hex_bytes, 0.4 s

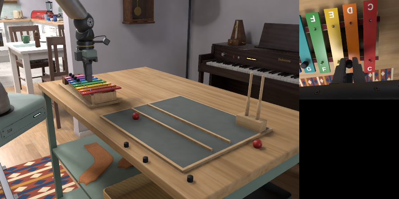R -252 281 1093, 1 100 0, 55 -1 -83, 13. Base. Camera 1186, 0 32 95, 100 0 0

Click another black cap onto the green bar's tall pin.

76F51E86E800800800FFF800800800
